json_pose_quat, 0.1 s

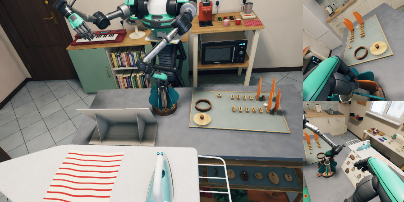R 533 -213 1338, -34 26 -90, 59 81 1, 96, tips 15 -12 123, 21 106 124, 4 106 125, -13 107 122, -28 104 102. L 493 211 982, 0 5 -100, 61 -79 -4, 0, tips 15 -38 125, 16 -52 126, 6 -44 66, -10 -41 59, -21 -41 53. Base. Camera 1414 710 1764, -65 -42 -63, -45 88 -13
{"right": {"position": [0.533, -0.213, 1.338], "rotation": [0.206, -0.302, -0.928, -0.072], "gripper": 0.096, "thumb": [0.015, -0.012, 0.123], "index": [0.021, 0.106, 0.124], "middle": [0.004, 0.106, 0.125], "ring": [-0.013, 0.107, 0.122], "little": [-0.028, 0.104, 0.102]}, "left": {"position": [0.493, 0.211, 0.982], "rotation": [0.022, -0.946, -0.322, -0.010], "gripper": 0.000, "thumb": [0.015, -0.038, 0.125], "index": [0.016, -0.052, 0.126], "middle": [0.006, -0.044, 0.066], "ring": [-0.010, -0.041, 0.059], "little": [-0.021, -0.041, 0.053]}, "base": [0.000, 0.000, 0.000]}

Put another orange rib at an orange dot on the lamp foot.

{"right": {"position": [0.533, -0.213, 1.339]}, "left": {"rotation": [0.022, -0.947, -0.321, -0.011], "thumb": [0.017, -0.046, 0.123], "index": [0.017, -0.045, 0.124]}}
